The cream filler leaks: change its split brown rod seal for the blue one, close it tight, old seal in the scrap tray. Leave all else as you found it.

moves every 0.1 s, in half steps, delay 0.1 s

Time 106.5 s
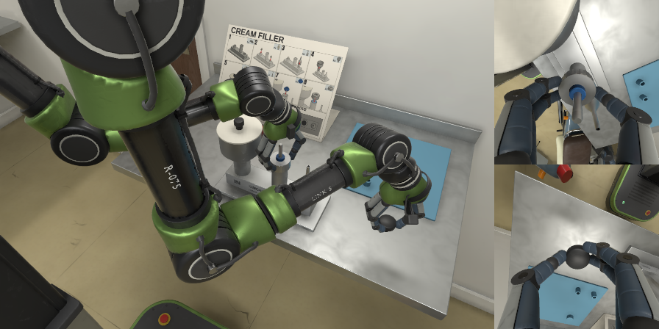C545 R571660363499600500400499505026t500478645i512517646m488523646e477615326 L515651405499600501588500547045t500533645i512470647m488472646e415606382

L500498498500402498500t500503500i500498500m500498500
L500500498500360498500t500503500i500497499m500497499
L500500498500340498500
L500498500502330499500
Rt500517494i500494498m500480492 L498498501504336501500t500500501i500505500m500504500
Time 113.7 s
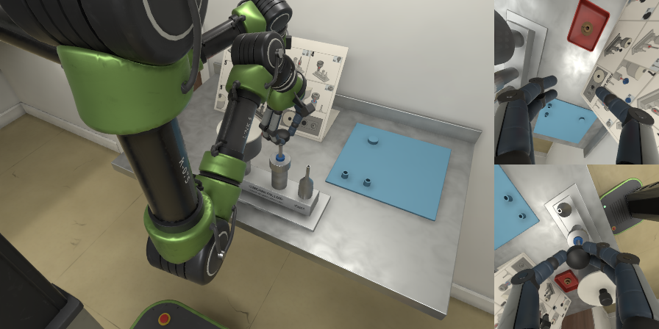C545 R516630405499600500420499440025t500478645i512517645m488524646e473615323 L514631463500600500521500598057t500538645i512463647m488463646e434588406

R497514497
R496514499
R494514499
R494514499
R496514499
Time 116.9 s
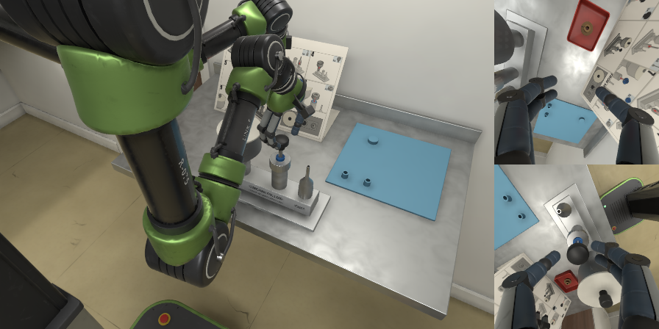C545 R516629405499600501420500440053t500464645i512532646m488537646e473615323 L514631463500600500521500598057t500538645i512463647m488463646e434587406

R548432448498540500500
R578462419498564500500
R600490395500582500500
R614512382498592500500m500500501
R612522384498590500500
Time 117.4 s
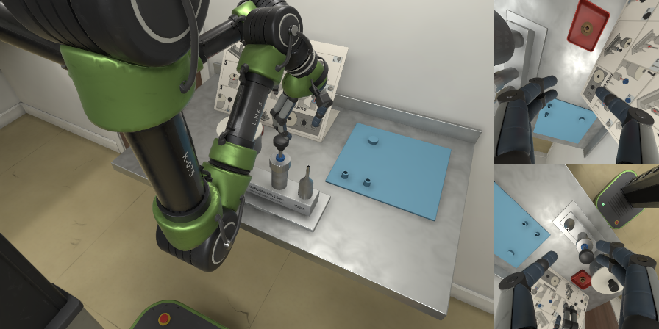C545 R526618395499600501407499464058t500462645i512537646m488537646e476615329 L514631463500600500521500598057t500538645i512463647m488463646e434588406

R598524399499578498500
R573522423499558498500
R545514451499536498500
hold
hold
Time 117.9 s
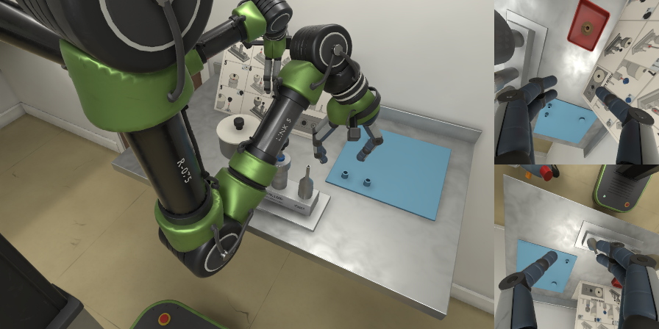C545 R544622378499600501401499511058t500462645i512537646m488537647e477615328 L514631463500600500521500598057t500538645i512463647m488463646e434588406

hold
hold
hold
hold
hold
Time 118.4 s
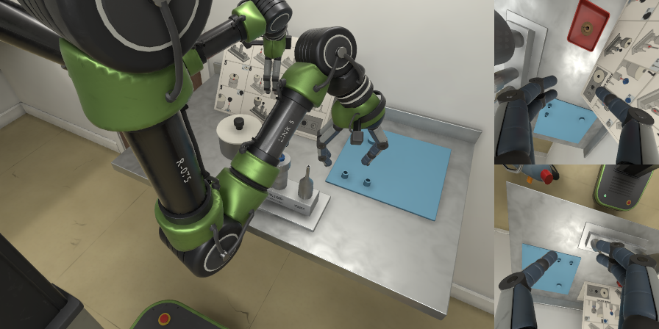C545 R545622377500600500401499514058t500462645i512537646m488537647e477615328 L514631463500600500521500598057t500538645i512463647m488463646e434588406

hold
hold
hold
R496498499
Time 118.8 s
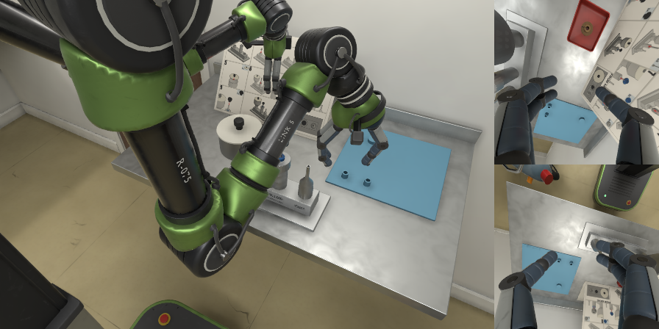C545 R545622377500600500401500514058t500462645i512537646m488537647e477615328 L514631463500600500521500598057t500538645i512463647m488463646e434588406

done
